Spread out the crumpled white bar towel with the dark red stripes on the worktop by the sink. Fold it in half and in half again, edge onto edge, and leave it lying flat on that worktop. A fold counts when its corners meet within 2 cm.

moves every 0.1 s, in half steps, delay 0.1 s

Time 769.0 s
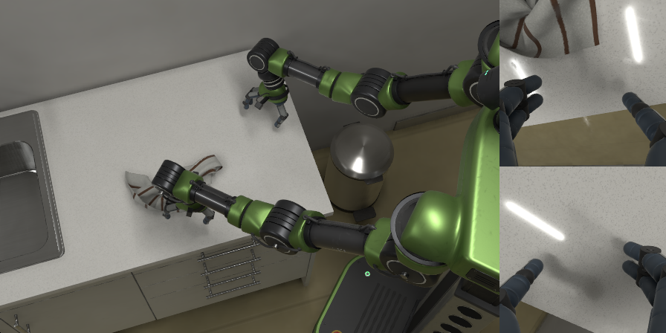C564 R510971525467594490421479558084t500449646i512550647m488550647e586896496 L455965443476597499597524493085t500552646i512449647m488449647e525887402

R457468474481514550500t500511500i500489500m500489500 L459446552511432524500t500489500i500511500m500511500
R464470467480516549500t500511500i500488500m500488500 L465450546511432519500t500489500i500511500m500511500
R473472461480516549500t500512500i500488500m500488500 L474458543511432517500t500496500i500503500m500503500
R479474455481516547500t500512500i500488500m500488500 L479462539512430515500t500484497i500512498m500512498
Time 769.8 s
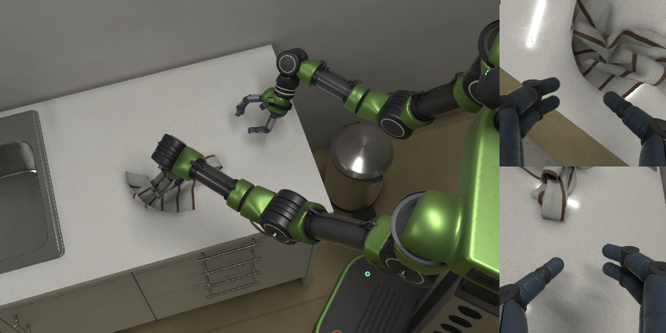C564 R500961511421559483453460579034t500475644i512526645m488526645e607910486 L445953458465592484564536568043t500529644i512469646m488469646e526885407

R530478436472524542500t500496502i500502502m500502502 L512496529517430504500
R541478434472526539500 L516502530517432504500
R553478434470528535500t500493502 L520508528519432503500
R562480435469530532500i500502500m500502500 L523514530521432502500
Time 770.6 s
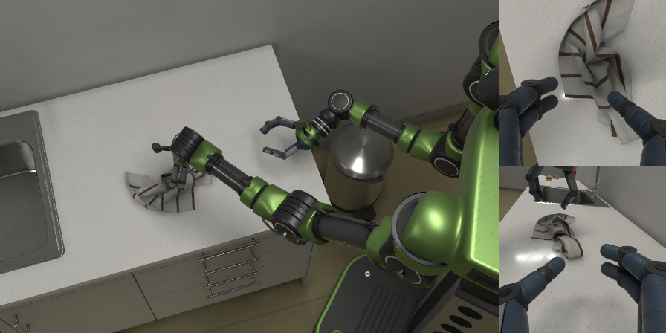C564 R516954492403523500495479598040t500471645i512528646m488528646e638918464 L451956468478596481496518598056t500537645i512464647m488464647e532890408

R597492459468534512500 L532540528529442503500
R583494469475528510500 L528534523525454502500
R557498480484520506500 L519524515518470502500
hold
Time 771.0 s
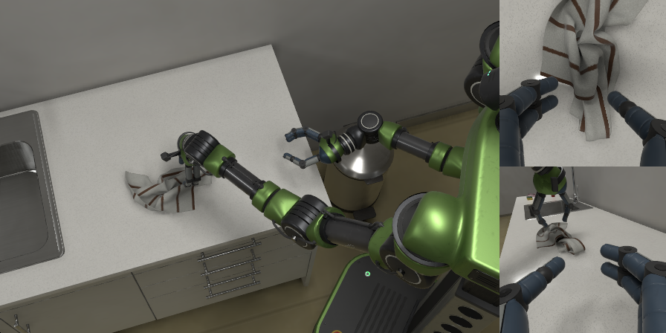C564 R533952486403517516516499599040t500471645i512528646m488528646e659915450 L457963473481598490462502592056t500537645i512464647m488464647e539896407

hold
R503500499
hold
hold
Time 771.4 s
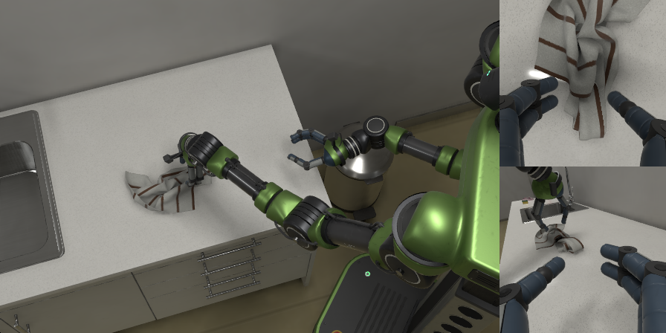C564 R534952486403517518518500598040t500471645i512528646m488528646e661914449 L457964474481598492460500592056t500537645i512464647m488464647e539896407

hold
R502498497
R503498495 L505496496
hold
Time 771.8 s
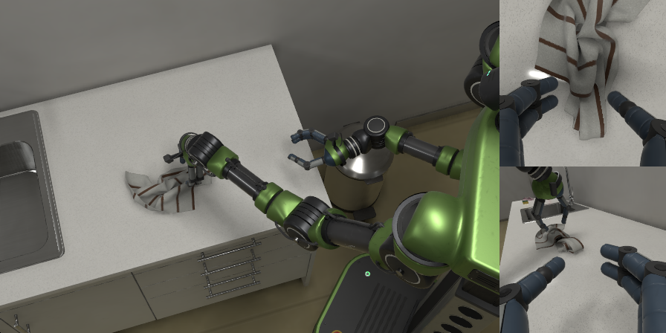C564 R534952486403517518518500598040t500471645i512528646m488528646e661914449 L457964474481598492460500592056t500537645i512464647m488464647e539896406

R502498497
L502498497
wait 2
L501510498t500498500i500503500m500503500
L500524500i500502500m500502500
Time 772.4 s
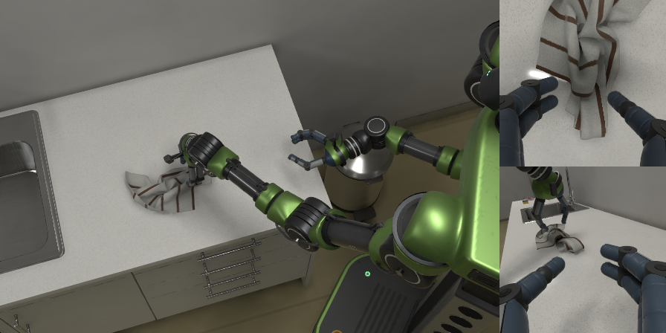C564 R535952485403517518518500598040t500471645i512528646m488528646e661914449 L457964474481598492460500592056t500537645i512464647m488464647e540897406

L500542500t500493499i500506499m500506499
L500550500502500501500t500499500i500501500m500501500
L500548500t500493499i500506499m500506499
L498540499t500500501i500500501m500500501
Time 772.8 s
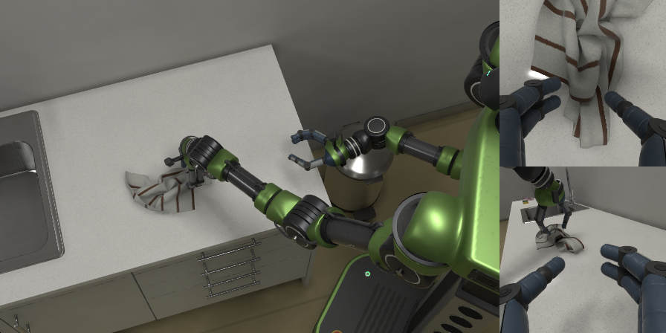C564 R535952486403517518518500598040t500471645i512528646m488528646e661914449 L457971474481598492460500592048t500533645i512468646m488468646e538894408

L498524499t500495499i500504499m500504499
L501512498t500501500i500499500m500499500
Lt500501500
Lt500497501i500503501m500503501
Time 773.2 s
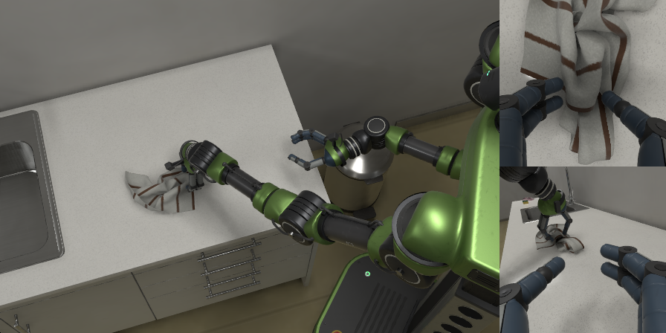C564 R534952486403517518518500598040t500471645i512528646m488528646e661914449 L457976474481598492460500592042t500530645i512471646m488471646e536893409

hold
Li500505500m500505500
Lt500495500i500505500m500505500
Lt500495500i500506500m500506500
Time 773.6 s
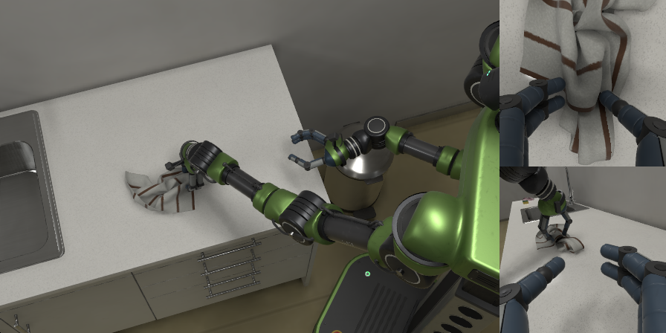C564 R535952485403517518518500598040t500471645i512528646m488528646e661914449 L457976474481598492460500592037t500527646i512474647m488474647e537893409

Lt500495500i500505500m500505500
Lt500495500i500505500m500505500
Lt500495500i500506500m500506500
Lt500495500
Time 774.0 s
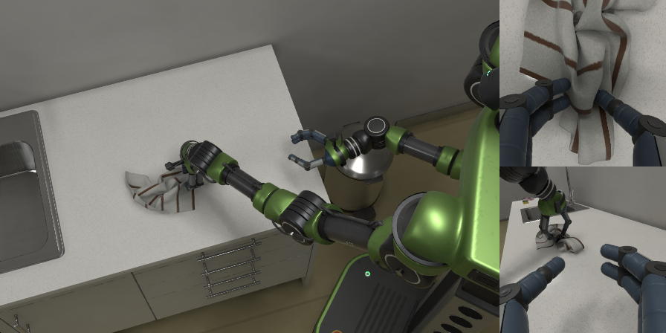C564 R535952485403517518518500598040t500471645i512528646m488528646e661914449 L457976474481598492460500592025t500521646i512479647m488479647e537893409

Lt500495500i500505500m500505500
Lt500495500i500506500m500506500
Lt500495500i500506500
Lt500495500i500506500m500506500
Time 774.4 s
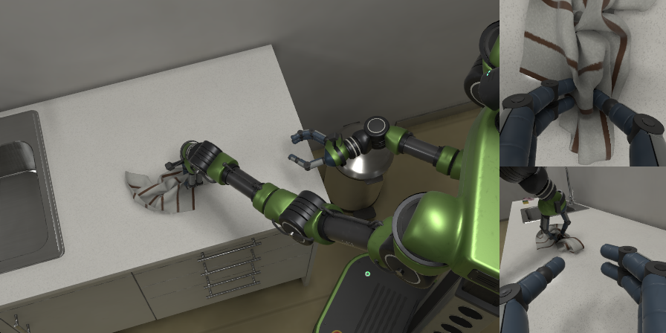C564 R535952485403517518518500598040t500471645i512528646m488528646e661914449 L457976474481598492460500592013t500516646i512485647m488485647e537893409

Lt500495500i500506500m500506500
Lt500495500i500506500m500506500
Lt500495500i500506500m500506500
Lt500494500i500506500m500506500
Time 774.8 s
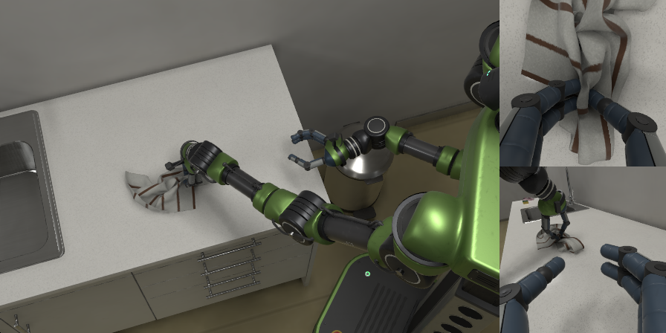C564 R535952485403517518518500598040t500471645i512528646m488528646e661914449 L457976474481598492460500592001t500510646i512492647m488492647e537893409

Lt500494500i500506500m500506500
Lt500493499i500507499m500507499
Lt500494497i500506497m500506497
Lt500487494i500511495m500511495
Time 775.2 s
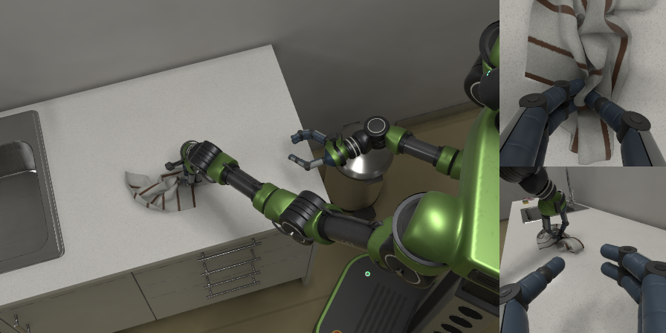C564 R535952485403517518518500598040t500471645i512528646m488528646e661914449 L457976474481598492460500592000t500508647i512494649m488494648e537893409

Lt500482491i500516493m500515493
Lt500481491i500516493m500516493
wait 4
L500498500
hold
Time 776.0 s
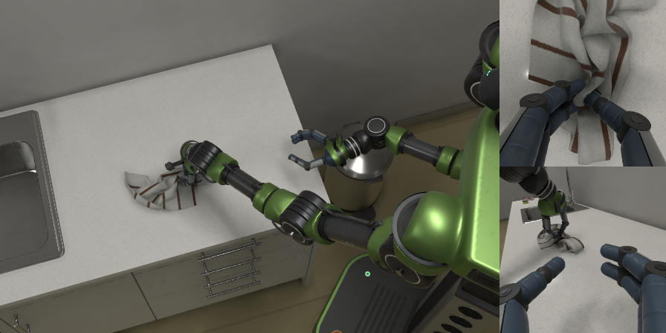C564 R535952485403517518518500598040t500471645i512528646m488528646e661914449 L457976474481598492460500592000t500507647i512495648m488496648e537893409

hold
hold
L508472498497500508500
L514442497493500514500
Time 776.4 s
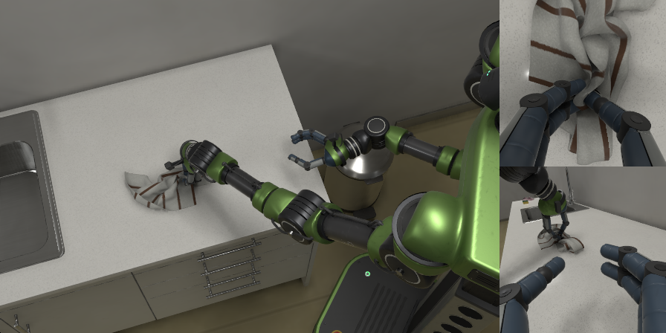C564 R534952486403517518518500598040t500471645i512528646m488528646e661914449 L456975474480598492460500592000t500507647i512495648m488496648e537893409

L523406498490500522500
L527384496488500528500
L533374498487502530500
L534370499488504533500
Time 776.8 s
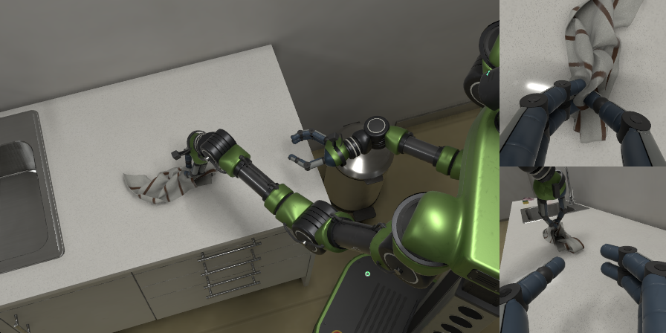C564 R535952485403517518518500598040t500471645i512528646m488528646e661914449 L460957474466593486461499592000t500507647i512495648m488496648e548902404

L538370504491510532500
L543372507492516533500
L547374509492522533500
L548374510491526535500
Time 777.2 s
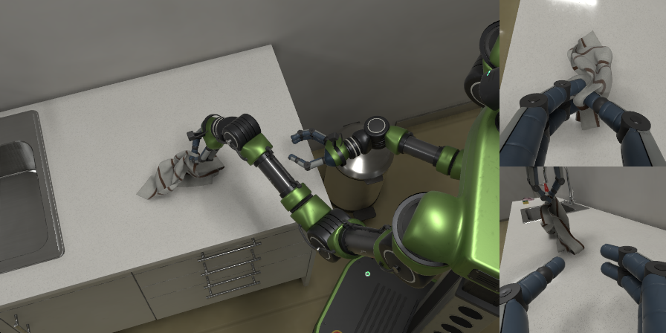C564 R534952486403517518518500598040t500471645i512528646m488528646e661914449 L466938475450585485467497594000t500507647i512495648m488496648e554906402

L549374509491526535500
L549374509492526533500
L549376509494526534500
L548376510494526534500
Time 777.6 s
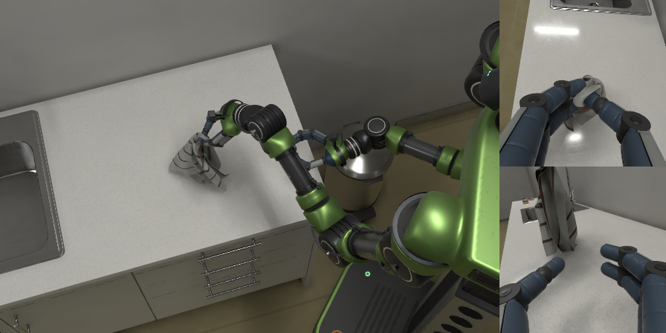C564 R535952485403517518518500598040t500471645i512528646m488528646e661914449 L473916477432573491483496598000t500507647i512495648m488496648e561909400

L547378509494526534500
L547380509495524533500
L542392509495522530500
L534410506496518524500
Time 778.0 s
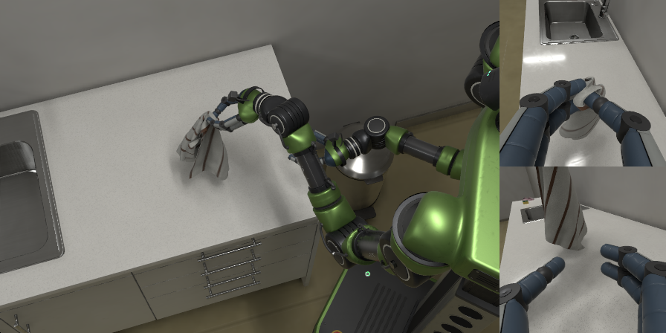C564 R535952486403517518518500598040t500471645i512528646m488528646e661914449 L481895479418557500499498600000t500507647i512495648m488496648e565910400

L522444503497512515500
L510472499
hold
hold
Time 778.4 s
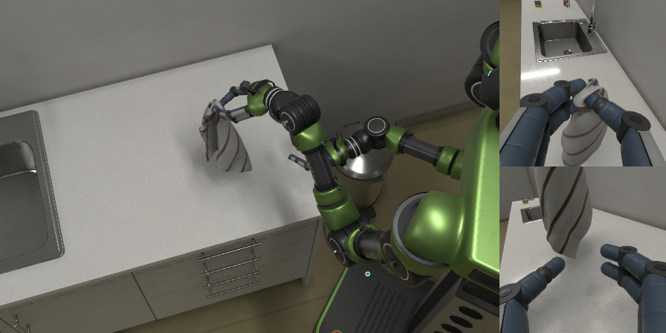C564 R535952486403517518518500598040t500471645i512528646m488528646e661914449 L484886480414550505506500600000t500507647i512495648m488496648e566910400

hold
hold
hold
hold
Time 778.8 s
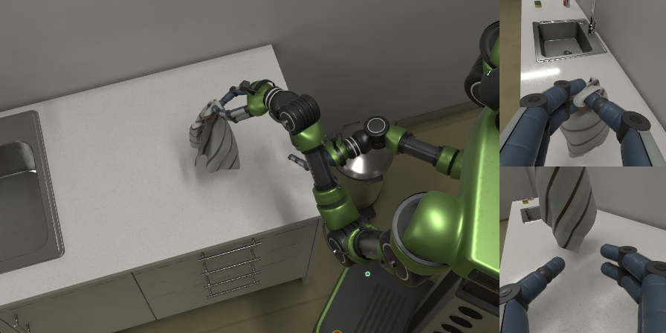C564 R535952486403517518518500598040t500471645i512528646m488528646e661914449 L484886480414550505506500600000t500507647i512495648m488496648e566910400

hold
hold
hold
hold
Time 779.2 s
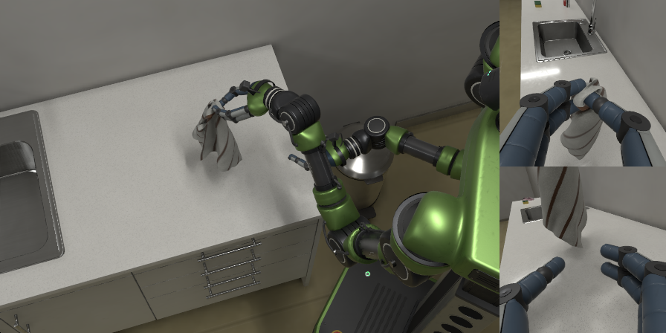C564 R535952486403517518518500598040t500471645i512528646m488528646e661914449 L484886480414550505506500600000t500507647i512495648m488496648e566910400

hold
hold
hold
hold
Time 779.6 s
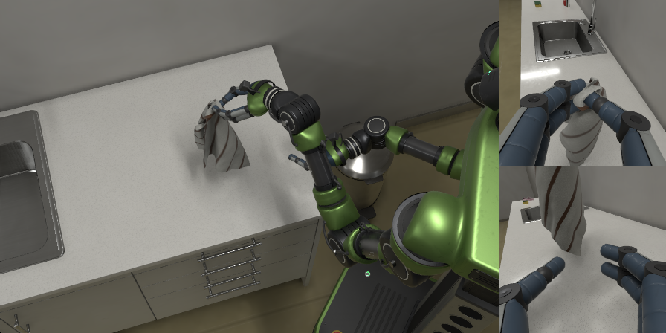C564 R535952486403517518518500598040t500471645i512528646m488528646e661914449 L484886480414550505506500600000t500507647i512495648m488496648e566910400

hold
hold
hold
hold
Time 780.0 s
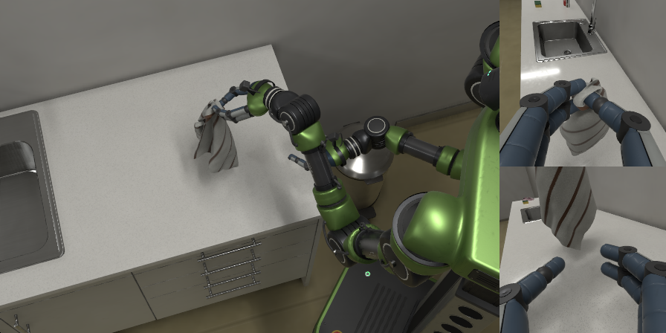C564 R535952486403517518518500598040t500471645i512528646m488528646e661914449 L484886480414550505506500600000t500507647i512495648m488496648e566910400

hold
hold
hold
hold
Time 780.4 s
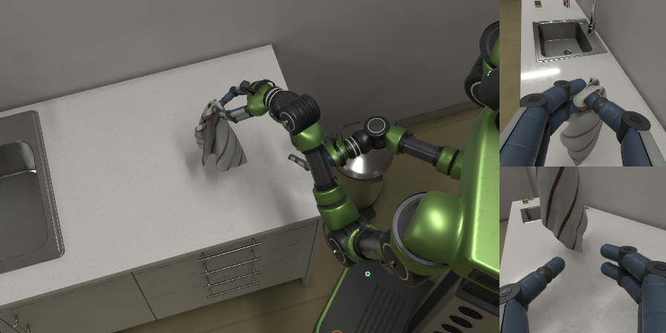C564 R535952486403517518518500598040t500471645i512528646m488528646e661914449 L484886480414550505506500600000t500507647i512495648m488496648e566910400

hold
hold
hold
hold
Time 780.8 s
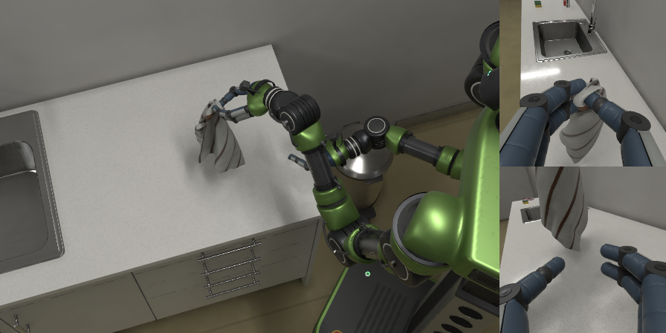C564 R535952486403517518518500598040t500471645i512528646m488528646e661914449 L484886480414550505506500600000t500507647i512495648m488496648e566910400

hold
hold
hold
hold
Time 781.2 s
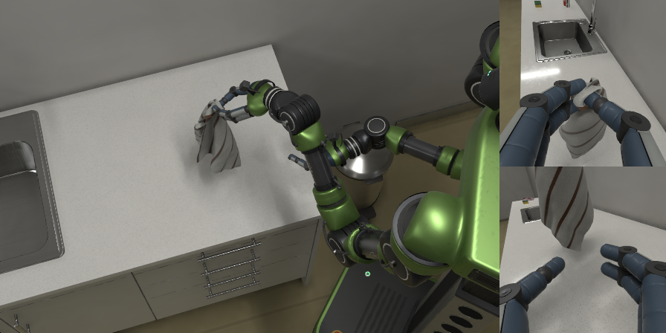C564 R535952486403517518518500598040t500471645i512528646m488528646e661914449 L484886480414550505506500600000t500507647i512495648m488496648e566910400

hold
hold
hold
hold
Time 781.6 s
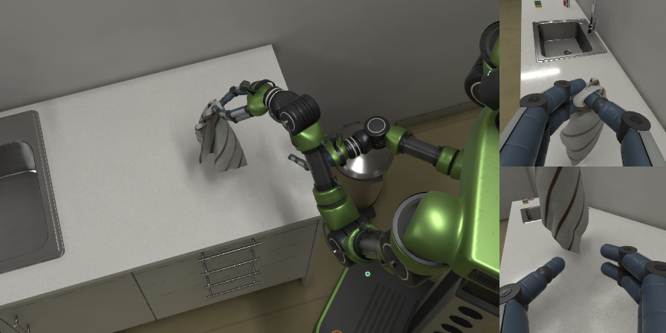C564 R535952486403517518518500598040t500471645i512528646m488528646e661914449 L484886480414550505506500600000t500507647i512495648m488496648e566910400

hold
hold
hold
hold
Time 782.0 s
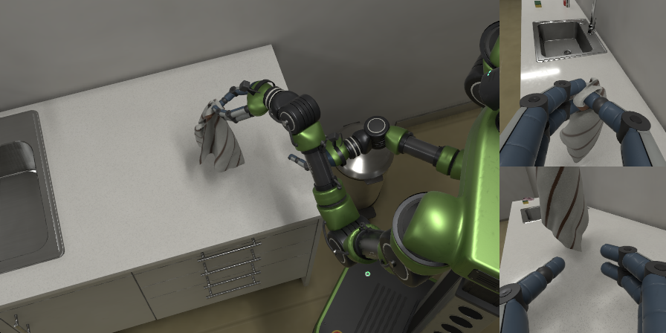C564 R535952486403517518518500598040t500471645i512528646m488528646e661914449 L484886480414550505506500600000t500507647i512495648m488496648e566910400

hold
hold
hold
hold
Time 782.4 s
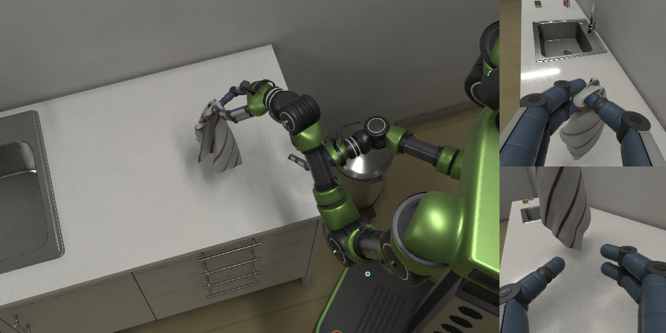C564 R535952486403517518518500598040t500471645i512528646m488528646e661914449 L484886480414550505506500600000t500507647i512495648m488496648e566910400

hold
hold
hold
hold
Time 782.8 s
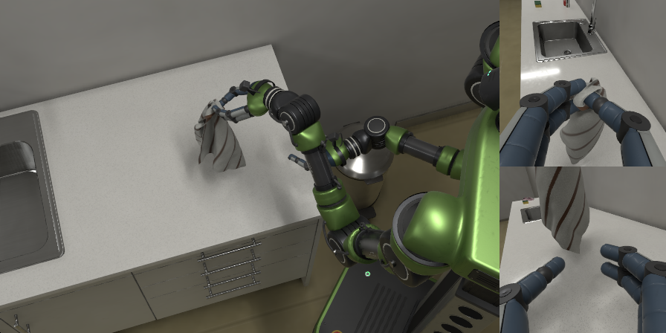C564 R535952486403517518518500598040t500471645i512528646m488528646e661914449 L484886480414550505506500600000t500507647i512495648m488496648e566910400

hold
R497498498499494502500t500499500i500501500m500501500 L504492498501510503500
R494496498499490504500 L504486498501520503500
R488494499498484506500 L505478496502532504500
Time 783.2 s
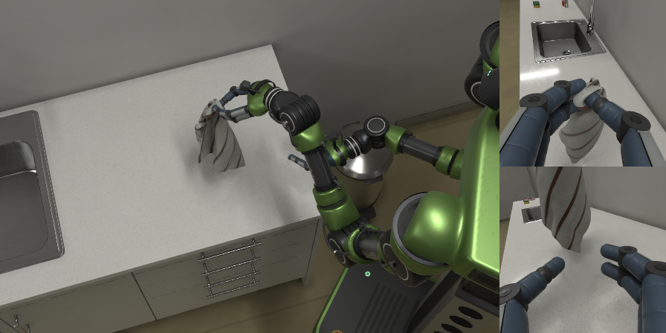C564 R534952485402516515515500599041t500471645i512528646m488528646e660915450 L485885481413549509511500599000t500507647i512495648m488496648e566910399

R486494500499482509500 L505474496503540502500
R481494500498478511500 L507470497505544503500
R481496500498476511500 L506468499507546504500
R480496501498476511500 L506470499507548504500
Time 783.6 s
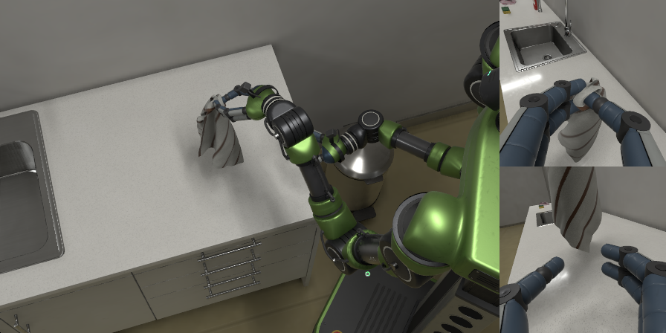C564 R531951485401511503504502600041t500470645i512529646m488529646e653917453 L485880481418547531534498594000t500507646i512495648m488496648e564911395

R480496501498478511500 L506470499505548503500
R480494501498478511500 L506470499505548503500
R481494500499478509500 L507468500505548503500
R481494500499476509500 L507468500505548503500t500482491
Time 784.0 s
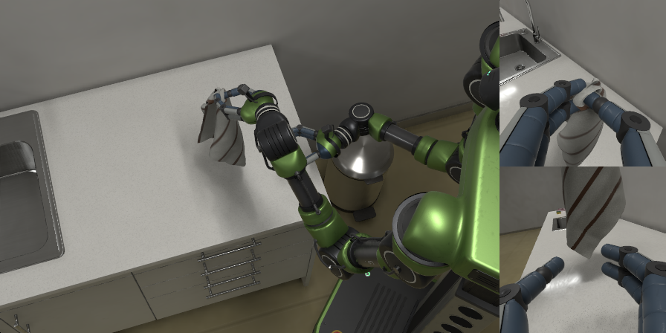C564 R528950485400505492492503600041t500470645i512529646m488529646e647918457 L486876482427545552556497583000t500507646i512495648m488496648e561911393

R481494500499476509500 L506468499504548505500
R480494501498476511500 L504468501504548505500
R480494501498478511500 L504470501507548504500
R481494500498478511500 L504470501505548503500
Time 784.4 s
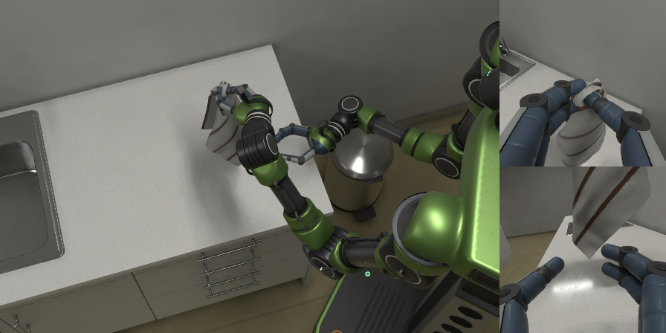C564 R524949485403498476476503597041t500470645i512529646m488529646e636918465 L487870483446541573580497561000t500507646i512495648m488496648e552908393

R481494500498476511500 L504470501505548503500
R481494500498476511500 L504468501505548503500
R481496500496476509500 L503470502505548503500
R481496500499478509500 L503470502505546503500
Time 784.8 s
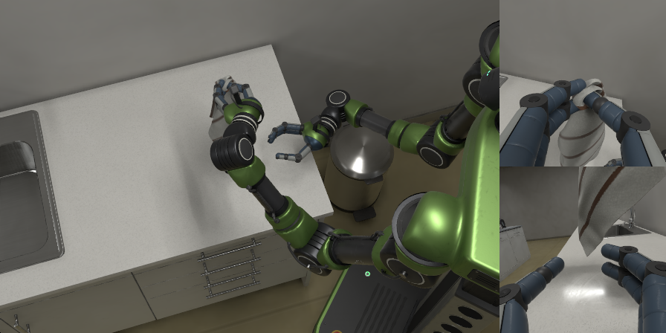C564 R520948485407492463463503593042t500470645i512529646m488529646e627917473 L488865484468537587593497536000t500507646i512495648m488496648e543904394

R481494500499478509500 L503470502505546503500
R480494501499476509500 L503468502505546503500
R478494500498476511500 L505468503504548505500
R474492495499480509500 L503472502504542505500
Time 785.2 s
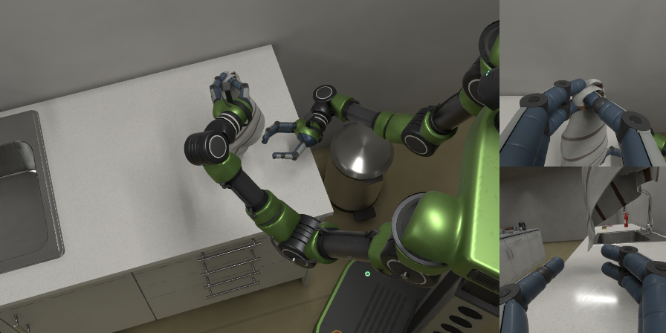C564 R517948485413487452452502588042t500470645i512529646m488529646e619915478 L489861484489535593599498512000t500507646i512495648m488496648e536899396

R470490487498484506500 L503478502503536502500
R467490481499488504500 L504484501502524501500
R469490477 L506488499502514501500
R478494483
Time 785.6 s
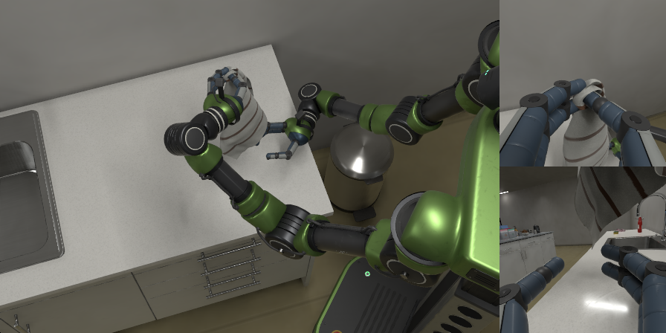C564 R511946483419483444443500582042t500470645i512529646m488529646e607911485 L490857485508533594600500492000t500506646i512495648m488496648e528891400

hold
hold
hold
hold
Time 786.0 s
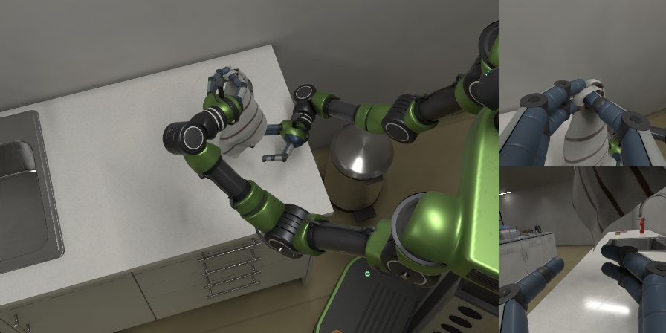C564 R510946482419483444443500582042t500470645i512529646m488529646e606910486 L490857485508533594600500491000t500506646i512495648m488496648e528891400

hold
hold
hold
hold
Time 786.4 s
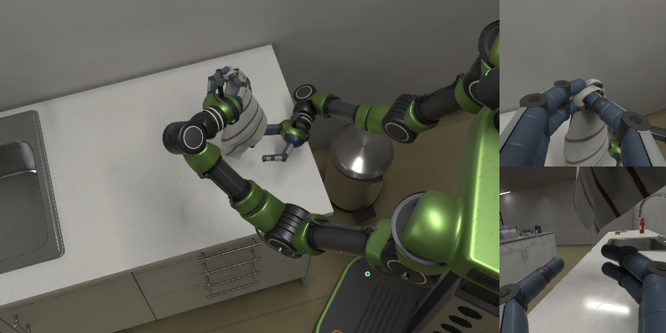C564 R510946482419483444443500582042t500470645i512529646m488529646e606910486 L490857485508533594600500491000t500506646i512495648m488496648e528891400

R503498499
hold
hold
hold
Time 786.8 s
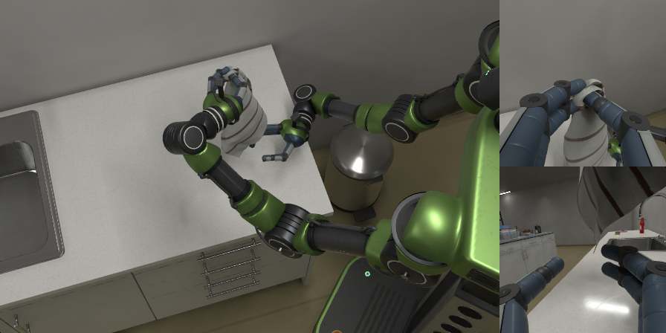C564 R510946482419483444443500582042t500470645i512529646m488529646e606910486 L490857485508533594600500491000t500506646i512495648m488496648e528891400

hold
hold
hold
hold
